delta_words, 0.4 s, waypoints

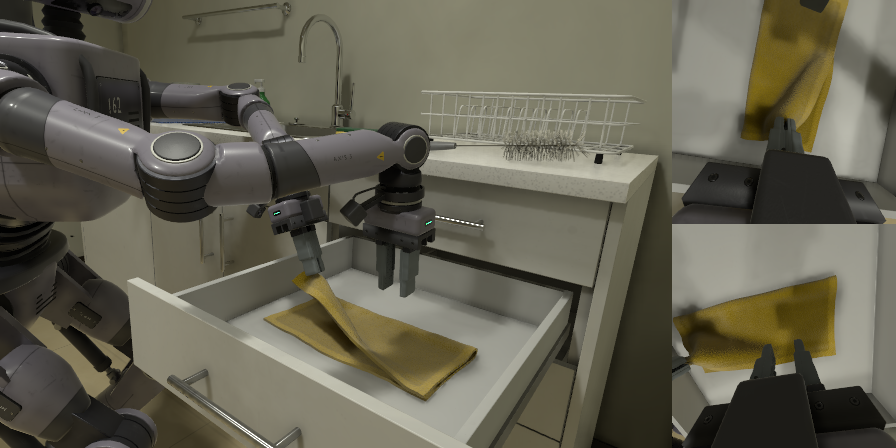R 104 260 632, 6 100 7, 76 0 -65, 28. L -26 281 742, 33 91 -26, -61 0 -79, 3. Camera 998, 1 26 97, 100 -5 0

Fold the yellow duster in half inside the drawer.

R right 0 L right 35 up 22 away 13 cw 1 close 3
